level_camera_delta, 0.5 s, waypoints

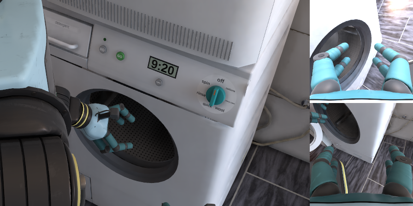R 137 835 494, -3 51 86, 100 5 0, 112, tips 19 -66 131, 19 66 131, -19 66 131, -19 -66 131. L -28 837 727, 68 68 27, -3 39 -92, 53, tips 19 35 131, 19 -35 131, -19 -35 131, -19 35 131. Camera 1420, 4 71 71, 100 -6 0

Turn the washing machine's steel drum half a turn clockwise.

R500559500 L500559501500500500501t500500500i500499500m500499500r500501500
